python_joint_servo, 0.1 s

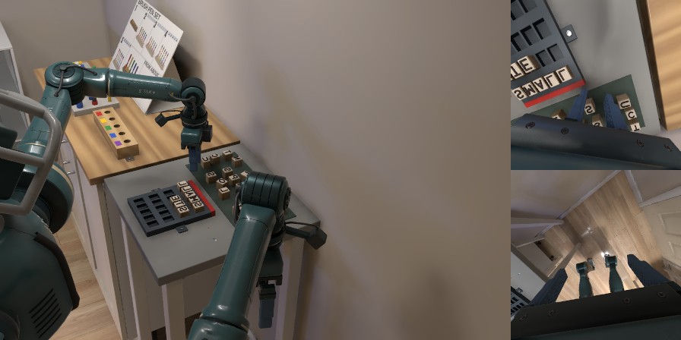R joints 101 18 -72 80 -83 113 -115, 478 -64 169, 0 0 -100, 0 -100 0, 110. L joints -16 110 9 91 -71 83 -11, 396 516 55, 0 0 -100, 26 97 0, 31. Torso joints 300. Base. Camera 359 -667 837, 14 82 -56, 99 -14 3
right.servo_j([1.755, 0.313, -1.249, 1.400, -1.452, 1.970, -2.003])
right.gripper.move(0.110)
left.servo_j([-0.273, 1.913, 0.163, 1.593, -1.241, 1.449, -0.185])
left.gripper.move(0.031)
torso.move(0.300)
base.move(0.000, 0.000, 0.000)

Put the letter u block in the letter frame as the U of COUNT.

right.servo_j([1.755, 0.313, -1.249, 1.399, -1.452, 1.970, -2.003])
left.servo_j([-0.430, 1.987, 0.203, 1.390, -1.151, 1.397, 0.004])
